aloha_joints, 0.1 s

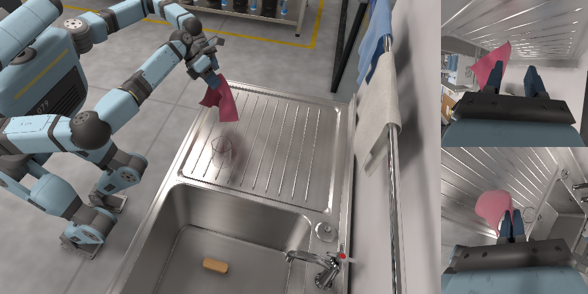R joints 102 -7 -86 69 -120 89 27, 675 161 1139, 65 -4 -76, 55 -65 52, 2. L joints 81 72 -73 116 88 -52 4, 597 339 1056, 56 -47 -68, 65 76 1, 42. Torso joints 217. Camera 944 -663 1831, -19 62 -76, 96 29 0
[1.413, 1.251, -1.278, 2.017, 1.529, -0.906, 0.070, 0.44, 1.777, -0.121, -1.494, 1.211, -2.100, 1.560, 0.466, 0.02, 0.217]

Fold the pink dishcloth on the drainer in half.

[1.441, 1.251, -1.315, 2.092, 1.431, -0.865, 0.222, 0.44, 1.783, -0.152, -1.490, 1.161, -2.080, 1.633, 0.545, 0.00, 0.214]
